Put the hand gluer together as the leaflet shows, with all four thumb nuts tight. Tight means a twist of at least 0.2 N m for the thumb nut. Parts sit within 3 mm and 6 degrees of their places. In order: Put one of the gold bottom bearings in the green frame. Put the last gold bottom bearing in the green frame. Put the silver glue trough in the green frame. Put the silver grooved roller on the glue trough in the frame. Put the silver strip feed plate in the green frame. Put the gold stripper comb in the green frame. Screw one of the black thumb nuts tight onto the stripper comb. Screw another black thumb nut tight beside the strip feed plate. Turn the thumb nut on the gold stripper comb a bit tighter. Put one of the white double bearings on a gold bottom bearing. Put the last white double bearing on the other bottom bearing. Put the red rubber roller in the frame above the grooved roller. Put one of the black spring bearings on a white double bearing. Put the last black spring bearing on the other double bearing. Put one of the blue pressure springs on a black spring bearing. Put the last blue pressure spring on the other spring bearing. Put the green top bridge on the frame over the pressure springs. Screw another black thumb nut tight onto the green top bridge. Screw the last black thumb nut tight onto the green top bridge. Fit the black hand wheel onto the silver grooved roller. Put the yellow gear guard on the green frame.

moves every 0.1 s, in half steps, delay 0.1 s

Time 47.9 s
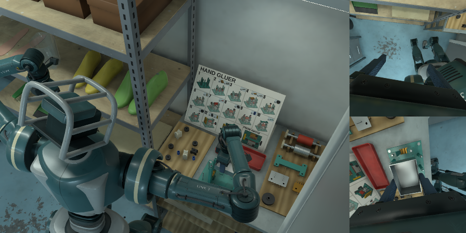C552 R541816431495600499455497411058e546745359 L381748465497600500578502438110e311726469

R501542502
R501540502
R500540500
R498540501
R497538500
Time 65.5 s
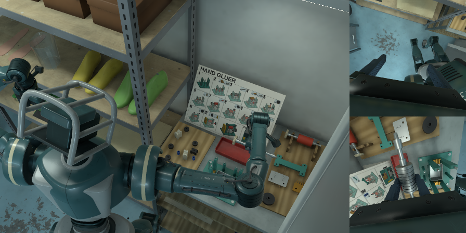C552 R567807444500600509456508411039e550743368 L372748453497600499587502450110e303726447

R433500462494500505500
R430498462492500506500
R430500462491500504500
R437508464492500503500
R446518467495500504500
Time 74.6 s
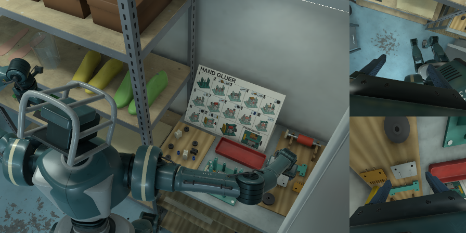C552 R602838437510595528409497541091e552749375 L372748453497600499587502450110e303726447

R508522501
hold
hold
hold
R500502500
R499506498
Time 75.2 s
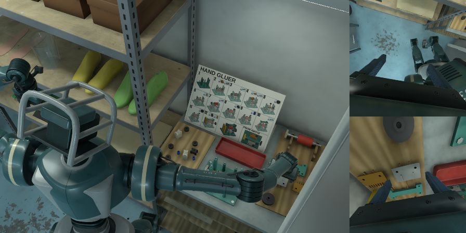C552 R603841437510595528409497541091e553751377 L372748453497600499587502450110e303726447

R499510498
R499512498
R499512498498500501500
R499512498
R500512497
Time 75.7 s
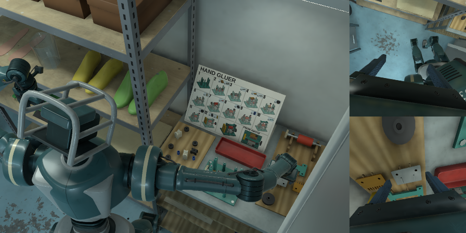C552 R603844437509596528409497541091e553752378 L372748453497600499587502450110e303726447

R500510497499500498500
R500510497
R499510498
R500512500
R501512502
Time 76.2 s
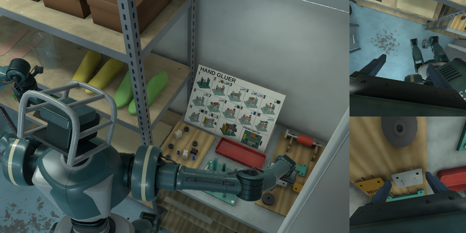C552 R603847436510596527409498541091e553753379 L372748453497600499587502450110e303726447

R500510500
R500510500
R500510500
R500508500
hold
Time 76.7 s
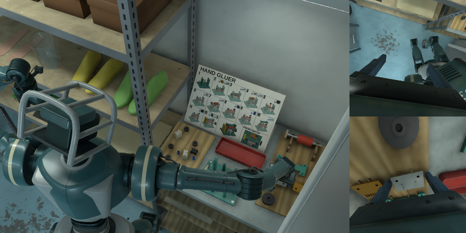C552 R603850436510596527409498541091e553755380 L372748453497600499587502450110e303726447

hold
R500500500500498500494
hold
R500500500500500500494
R500500500500500500494
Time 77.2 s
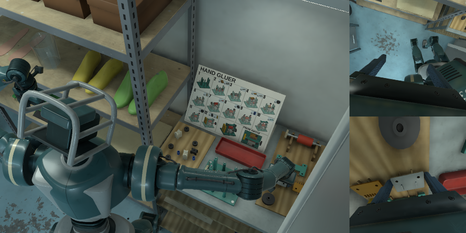C552 R603850436510596527408498540082e553755380 L372748453497600499587502450110e303726447

R500500500500500500494
R500500500500500500494
hold
R500500500500500500494
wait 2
R499482498
R496462498
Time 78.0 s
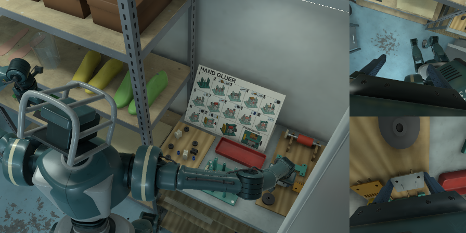C552 R603849436510596527408498540079e553754379 L372748453497600499587502450110e303726447

R489442498
R480430500e489466458
R473422497
R467424492
R462430488
